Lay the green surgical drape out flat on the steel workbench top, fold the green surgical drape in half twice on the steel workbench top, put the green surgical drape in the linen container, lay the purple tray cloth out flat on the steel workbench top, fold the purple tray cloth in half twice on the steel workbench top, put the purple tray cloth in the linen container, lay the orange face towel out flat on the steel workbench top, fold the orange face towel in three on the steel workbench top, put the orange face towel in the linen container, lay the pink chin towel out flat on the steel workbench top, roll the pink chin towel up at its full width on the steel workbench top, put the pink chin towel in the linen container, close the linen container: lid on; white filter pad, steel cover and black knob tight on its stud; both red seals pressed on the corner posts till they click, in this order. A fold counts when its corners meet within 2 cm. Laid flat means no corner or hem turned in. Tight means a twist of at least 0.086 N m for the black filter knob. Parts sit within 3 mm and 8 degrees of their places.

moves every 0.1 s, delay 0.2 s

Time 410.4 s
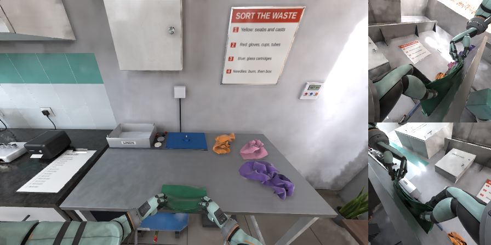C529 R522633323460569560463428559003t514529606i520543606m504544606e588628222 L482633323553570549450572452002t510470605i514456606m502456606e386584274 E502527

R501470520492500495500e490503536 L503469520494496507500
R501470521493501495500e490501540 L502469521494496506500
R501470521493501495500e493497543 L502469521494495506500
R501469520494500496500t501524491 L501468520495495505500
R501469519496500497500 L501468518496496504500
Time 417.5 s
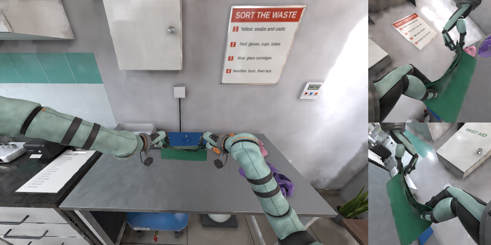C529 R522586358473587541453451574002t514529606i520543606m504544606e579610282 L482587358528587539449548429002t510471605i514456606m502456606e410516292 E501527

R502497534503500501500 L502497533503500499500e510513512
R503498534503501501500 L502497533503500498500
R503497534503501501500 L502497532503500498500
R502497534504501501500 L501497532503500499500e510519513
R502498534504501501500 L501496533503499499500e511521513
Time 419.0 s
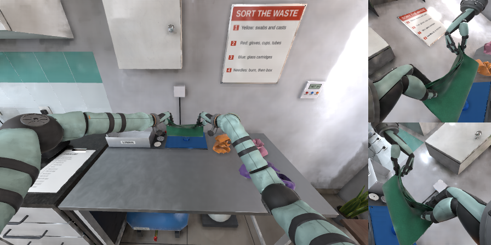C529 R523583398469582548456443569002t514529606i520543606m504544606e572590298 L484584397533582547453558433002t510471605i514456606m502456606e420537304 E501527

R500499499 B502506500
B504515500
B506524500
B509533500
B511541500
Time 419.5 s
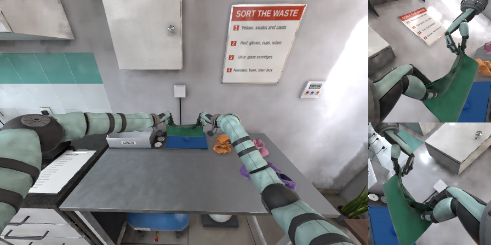C529 R523584398469582548456442569002t514529606i520543606m504544606e569590298 L483584398533582547453557433002t510471605i514456606m502456606e418537305 E501527

B513548500
B515554501
B516559501
B516562500
B517564500
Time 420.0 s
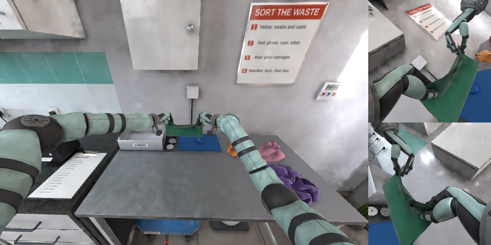C529 R523584398469582548456443569002t514529606i520543606m504544606e567590299 L483584398533582547453558433002t510471605i514456606m502456606e416537305 E501527

B517565500
B517565500
B517563501
B516559501
B514554500
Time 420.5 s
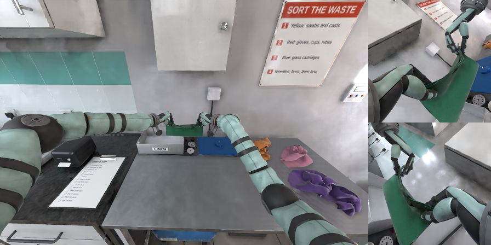C529 R523583398469582548456443569002t514529606i520543606m504544606e568591299 L484584397533582547453558433002t510471605i514456606m502456606e417537305 E501527

B513549500
B511541500
B509533500
B507525500
B505517500
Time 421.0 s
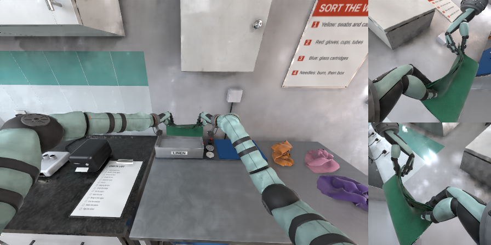C529 R524583398469582548456443569002t514529606i520543606m504544606e573591297 L484584397534582547453558433002t510471605i514456606m502456606e422537304 E501527

hold
hold
hold
hold
hold
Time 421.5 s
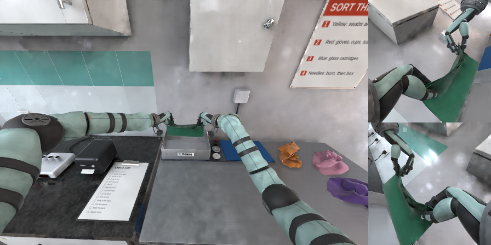C529 R524584398469582548456443569002t514529606i520543606m504544606e572591297 L484584397533582547453558433002t510471605i514456606m502456606e421537304 E501527

hold
hold
hold
hold
hold
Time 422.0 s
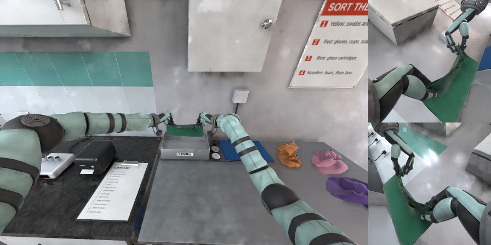C529 R523584398469582548456443569002t514529606i520543606m504544606e572590297 L484584397533582547453558433002t510471605i514456606m502456606e420537304 E501527

hold
hold
L500498498
hold
R501499498 L501499499500502500500
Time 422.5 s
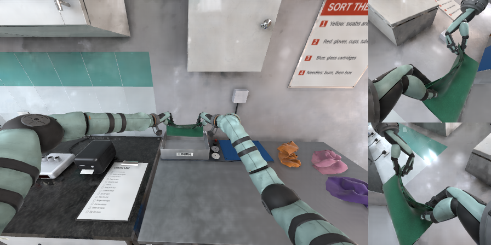C529 R523584398469582548456443569002t514529606i520543606m504544606e571591298 L484584397533582547453558433002t510471605i514456606m502456606e420537304 E501527

R501500499 L502500499500504500500
R500501500 L502500499500506500500
R500501499 L500500500500508501500
R500502499 L499501500499508501500
R500502500 L498502500499507500500
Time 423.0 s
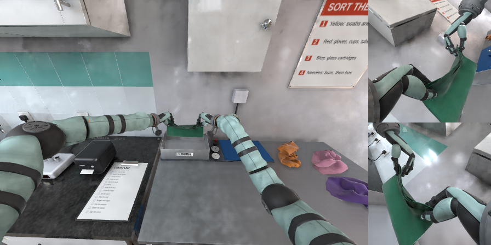C529 R523584398469582548456443569002t514529606i520543606m504544606e571591298 L484585398536582545449557436002t510471605i514456606m502456606e418544305 E501527

L499501499500506500500
R500499498 L500500499500504500500
R500499498
hold
hold
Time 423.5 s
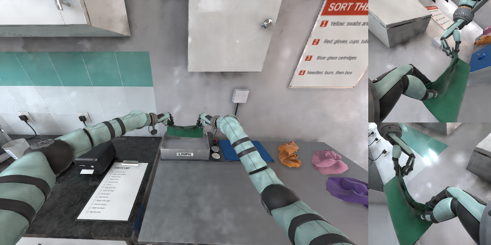C529 R523586399469582548456443569002t514529606i520543606m504544606e571591297 L484586398540583539441556442002t511471605i514456606m502456606e418556305 E501527

hold
hold
L501498497
hold
L500497497
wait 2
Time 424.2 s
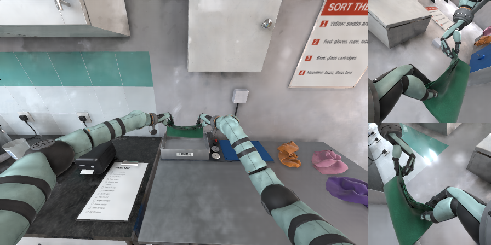C529 R523586399469582548456443569002t514529606i520543606m504544606e571591297 L484586398540583539441556442002t511471605i514456606m502456606e417556305 E501527

hold
L501498498e503512500
Le503521500
Le504524499
Le507526499
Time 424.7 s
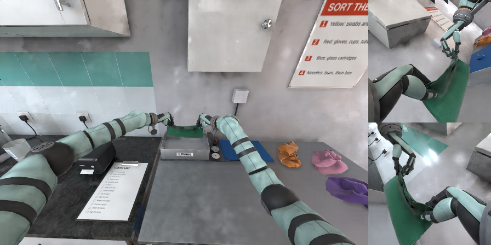C529 R523586399469582548456443569002t514529606i520543606m504544606e571591297 L484586398540583539441556442002t511471605i514456606m502457606e417558305 E501527

R501497499501500501500 Le510526498
Le512527498
R500499498500500500500 L501499498501500500500e515528498
R500499498 Le519527498
Le523524498
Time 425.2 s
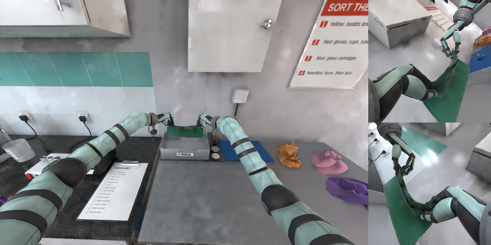C529 R523586399468581549456442569002t514529606i520543606m504544606e571591297 L484586398540583539441556442002t511471605i514456606m502456606e420571304 E501527

L500497498e526522498
L500498498e526518498
Le517509500
hold
hold
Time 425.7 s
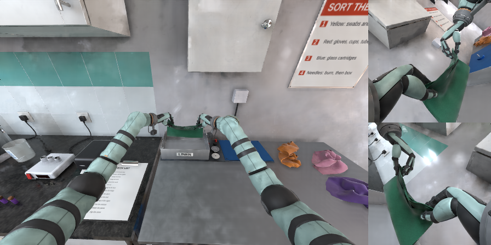C529 R523586399469582549456442569002t514529606i520543606m504544606e571591297 L484586398540583539441556442002t511471605i514456606m502456606e432585302 E501527

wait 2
L500497498
R501497498
Re500502503 Le501502503
Re500505504 Le500505504
R500498499e500506505 Le500506505
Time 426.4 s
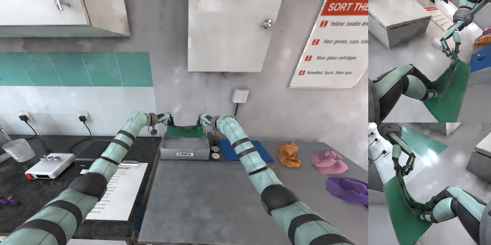C529 R523585399469581549456442569002t514529606i520543606m504544606e571591297 L484586398540583539441556442002t511471605i514456606m502456606e432585302 E501527

Re500505506 L500496499e500506505
Re500507506 Le499507506
R500497498e501509507 Le498508506
R500496498e501510508 Le498510507
Re500511509 L500497498e498511508
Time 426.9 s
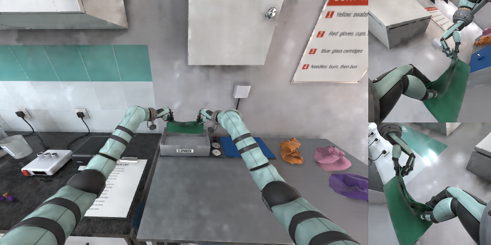C530 R523579396469582549456442569002t514529606i520543606m504544606e572589298 L484579395540583539441556442002t511471605i514456606m502456606e431583302 E501527

Re500511509 L500496498e498511508
Re501511510 Le498511509
Re501512511 Le498512509
Re501512511 Le499512510
R500496498e500511511 Le499511510
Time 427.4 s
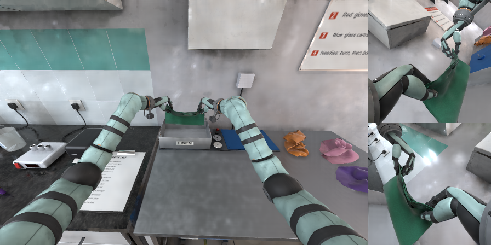C532 R523568392469582549456442569002t514529606i520543606m504544606e572585297 L484568391540583539441556442002t511471605i514456606m502456606e429578301 E501527

Re500511511 Le499511510
Re500511512 Le499511510
Re500511512 Le499511511
Re500511512 Le499511511
R500498498e500511512 Le499511511
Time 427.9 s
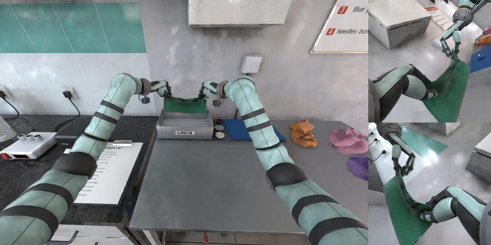C535 R523554385469582549456442569002t514529606i520543606m504544606e573578296 L484555384540583539441556442002t511471605i514456606m502456606e427572300 E501527

Re500511512 Le500511511
Re499511513 L500498498e500511511
R500498498e499511513 Le500511512
R501499499e499511513 Le501511512
Re499509512 L500498499e502510511
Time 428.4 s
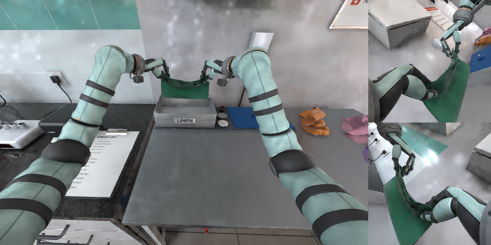C539 R523540377469582549456442569002t514529606i520543606m504544606e573570295 L484540377540583539441556442002t511471605i514456606m502456606e426564298 E501527

Re499507510 Le502508509
Re498505507 L500499498e501506507
R500499498e498505506 Le501506505
Re499504504
hold
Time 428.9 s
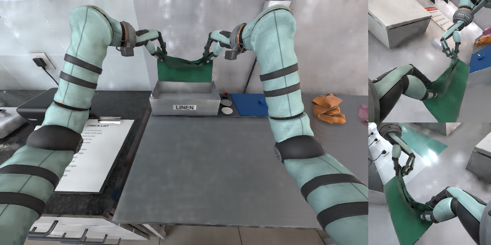C542 R523527370469582549456442569002t514529606i520543606m504544606e573562294 L484528369540583539441556442002t511471605i514456606m502456606e425556295 E501527

R500500499e499503502 L500500499e502503502
hold
hold
hold
hold
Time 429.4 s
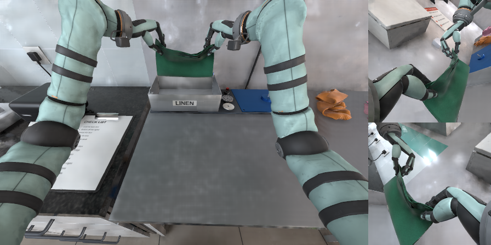C543 R523524368469581549456442569002t514529606i520543606m504544606e573560293 L483524367540583539441556442002t511471605i514456606m502456606e425553295 E501527

hold
hold
hold
hold
R501499504500501500500 L502499504500497500500
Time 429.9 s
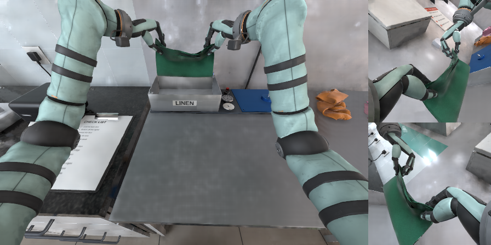C543 R523524368469581549456442569002t514529606i520543606m504544606e573560294 L483524367540583539441556442002t511471605i514456606m502456606e425554295 E501527

R502499511500503500500 L503499511500494500500
R504500519499505500500 L504501520500490500500
R504502525499506499500 L505503526500486500500
R504504526500507499500 L504504528500483500500
R503505525500507499500 L503505526501484500500
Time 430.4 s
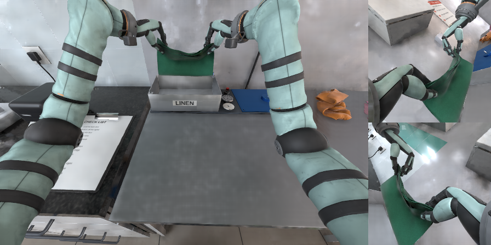C543 R524524374471582549459443571002t513529606i520543606m504544606e571557294 L485525373537583542446556437002t510471605i514456606m502456606e428552296 E501527

R502510524500506500500 L502511524500488500500
R501516523500504500500 L502517523500493500500
R501525521499502499500 L501525521500497501500
R501532517 L500530517
R500530509499500499500 L499529510499499501500
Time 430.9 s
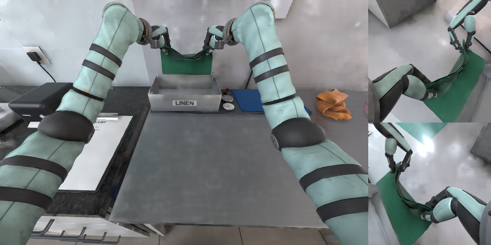C543 R525531390477583550466445576002t513529606i520543606m504544606e566553295 L486532389526583549462555426002t510471605i514456606m502456606e438550298 E501527

R500524502499500499500 L499525503498499501500
R501521499498500499500 L500521498498500502500
R501519498498500499500 L500520497498500502500
R500518498497500498500 L500518498498500501500
R500517498497500498500 L500518499497500501500
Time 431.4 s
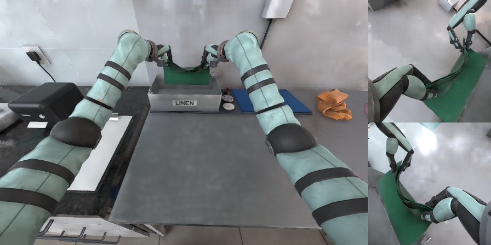C543 R525547394478585547465448578002t513529606i520543606m504544606e566559294 L486547393524586546461552424002t510471605i514456606m502456606e438556297 E501527

R500517498497500499500 L500517499497500502500
R500516497497500499500 L500516497496500502500
R500515493495500497500 L500515493495500503500
R500515489493500496500 L500515490493500504500
R500514487492500496500 L499514487492500504500
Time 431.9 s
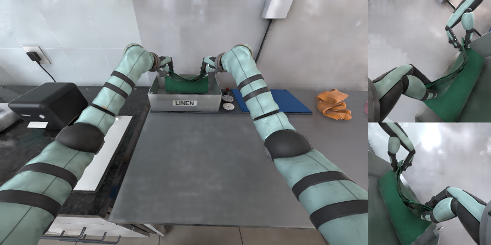C543 R525556393480588543464453580002t513529606i520543606m504544606e566562294 L486557393522588541460547421002t510471605i514456606m502456606e438559296 E501527

R500513487491500496500 L500514486492500504500
R499513486490500496500 L500514486491500505500
R499513486490500496500 L499513485490500505500
R500513486490500495500 L499512485490500505500
R500512486490500495500 L499512486490500506500
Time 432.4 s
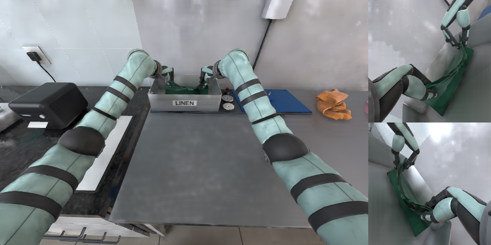C543 R525565387487595529461468586002t513529606i520543606m504544606e565565293 L486566387515595528457532415002t510471606i514456606m502456606e438561296 E501527

R500512486491500495500 L499512486491500506500
R500512487491500496500 L500512487492500505500
R500509489493501497500 L499509490493500504500
R501505492495500497500 L499505492495500502500t504476491
R501502495 L499503495
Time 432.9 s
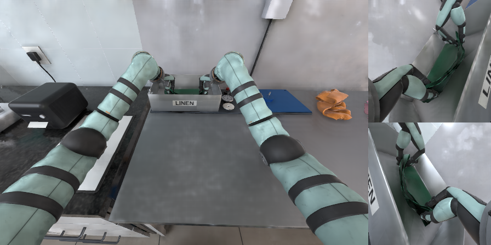C543 R524574379495599510459489591002t513528606i520542606m504544606e564566293 L486574379505599510455511412002t511472606i514456606m502457606e439562296 E501527

L499501498499500501500
hold
hold
L499500498
R500498498500500500500 L500498498500500500500
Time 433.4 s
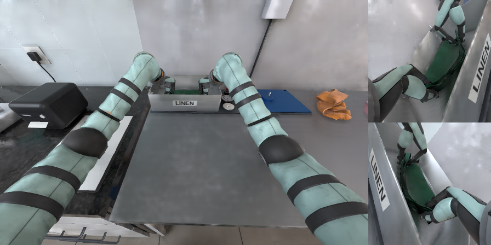C543 R524575378497600507459492591003t513528606i520542606m504544606e563566293 L486575378504600507455508411003t511473606i514456605m502457606e439562296 E501527

hold
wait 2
R501500498t502524491 L499500498
R502501497499500499500t501520493i497491496m500494497 L498501497499500501500t503479493i503511496m501505497
R502500496t500508497i498502499m500502498 L499500495498500501500t502491497i503502499m501497499
R501498495498501499500t500506499i499503500m500501499 L499498494498500501500t501494498i502499499m501498499
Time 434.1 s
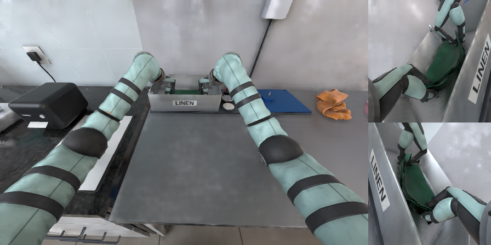C543 R524575378497600507459492591003t513528606i519542606m504544606e563566293 L486575378504600507455508411004t512473606i515456606m503457606e439562296 E501527

R501496494499501500500t500499498i500509499m500507499 L499496493t499500498i500492499m501493499
R501493492t501502499i500504500m500502500 L499493492t499495498i500497499m500498499
R501490490t501496498i499509499m500507499 L499490490501500500500t499501498i500492499m500493499
R502487489501500500500t500492499i499510499m500509499 L498487489t499507499i500488499m500491500
R502487489502500501500t500492500i500507500m500507500 L497487490501500499500t499510499i500488499
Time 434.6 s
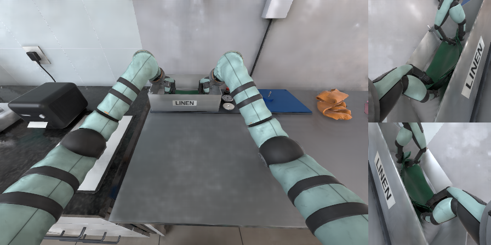C543 R525573375497600506459493591009t513529604i518551605m504551605e564567293 L485573374503600506455507411008t513471604i518450605m503450605e437563296 E501527

R501488490 L498488491502500499500t500507500i500495500
R502488492501500501500 L498488491502500499500i500501501
R502488492502499501500 L498487492t501500501
R501488492502500501500 L499487493502500499500
R502487493502500501500 L499487494502500499500m500501500
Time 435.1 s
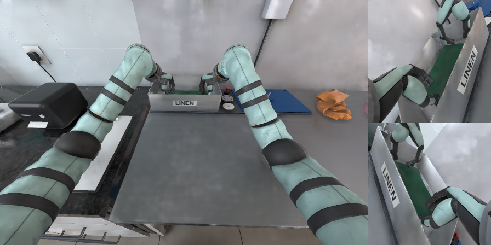C543 R526568371496600509459490591024t513521604i518558605m504558605e566568292 L484567371505600509455510411026t512480604i517441605m503442605e434563295 E501527

R502487495503500501500 L498487495502500498500
R501487495503500501500 L499487495503500498500
R500488495502500501500 L499488495
R501487496502500501500 L499487496502500499500
R501485496503500501500 L499485496503500499500
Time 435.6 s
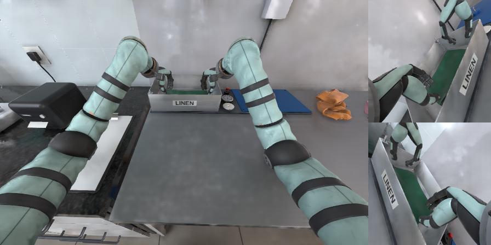C543 R526561368494599514460485590025t513521604i518558605m504558605e568568292 L484561368507599513455515412024t513479605i517442605m503443605e432563295 E501527

R501484495503500502500t500499500i500501500m500501500 L499484495503500499500t500501500i500499500m500498500
R501481493503500502500 L499481493503500498500
R502477492504500502500t500498500i500502500m500502500 L499477492504500497500t500503500i500498500m500497500
R502472490505500502500m500502500 L498471490505500497500t500502500
R501469489505500502500t500498500i500502500m500502500 L498469489505500498500t500502500i500498500
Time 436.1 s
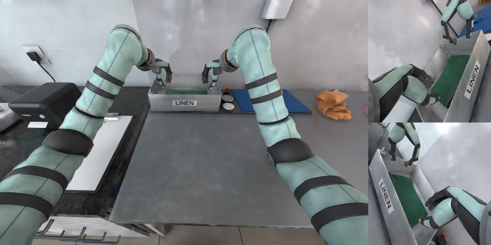C543 R527553366491598519460479589026t513520604i518558605m504558605e569567292 L483553366510598519456521413026t513480605i518441605m503441605e430561295 E501527

R501473491504500502500 L499474490504500498500
R501481493503500501500 L499481493
R501490496 L499490496501500499500
hold
R500498499
